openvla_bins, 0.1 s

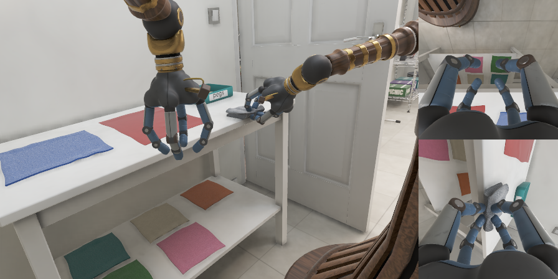R 167 -103 1010, -50 35 79, 20 -84 50, 23, tips 0 -22 176, 21 1 175, 1 21 175, -19 -1 175. L -69 16 661, 9 93 37, -5 37 -93, 54, tips 0 37 179, 37 0 179, 0 -37 179, -37 0 179. Camera 1107, -9 -93 -36

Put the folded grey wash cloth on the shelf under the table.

135 128 120 124 129 125 11 128 128 128 128 128 128 128 128 128 128 128 128 128 128 128 128 128 128 71 128 128 128 128 128 128 128 128 128 128 128 128
